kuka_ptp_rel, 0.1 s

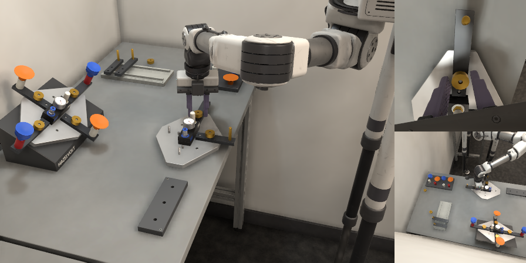R joints -70 104 98 129 -96 -75 -165, 613 42 901, 0 0 -100, -95 -30 0, 32. Torso joints 653. Base. Camera 289 1085 1573, 25 -79 -56, -96 -29 -1

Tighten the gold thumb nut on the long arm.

PTP_REL {A1 0.00, A2 -0.02, A3 0.01, A4 -0.01, A5 -0.01, A6 -0.01, A7 -0.06}
